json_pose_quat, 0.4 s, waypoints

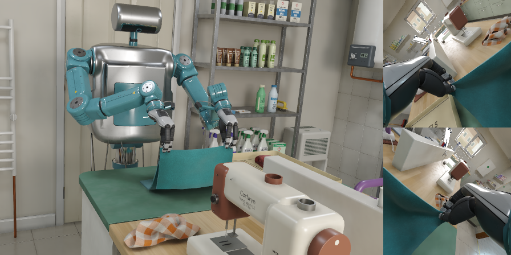R 598 -39 1045, 18 0 -98, 98 1 18, 1, tips 15 33 125, 20 49 125, 5 50 125. L 595 206 1046, 17 0 -99, -98 -2 -17, 1, tips 16 -34 125, 23 -49 125, 4 -50 126. Base. Camera 1829 -558 1417, -88 43 -21, 43 90 7
{"right": {"position": [0.598, -0.039, 1.045], "rotation": [0.062, 0.700, 0.709, 0.063], "gripper": 0.001, "thumb": [0.015, 0.033, 0.125], "index": [0.020, 0.049, 0.125], "middle": [0.005, 0.050, 0.125]}, "left": {"position": [0.595, 0.206, 1.046], "rotation": [0.062, -0.710, 0.699, -0.060], "gripper": 0.001, "thumb": [0.016, -0.034, 0.125], "index": [0.023, -0.049, 0.125], "middle": [0.004, -0.050, 0.126]}, "base": [0.000, 0.000, 0.000]}

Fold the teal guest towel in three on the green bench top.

{"right": {"gripper": 0.000, "thumb": [0.017, 0.052, 0.118], "index": [0.020, 0.039, 0.121], "middle": [0.005, 0.045, 0.122]}, "left": {"gripper": 0.000, "thumb": [0.017, -0.052, 0.119], "index": [0.020, -0.039, 0.120], "middle": [0.005, -0.044, 0.122]}}
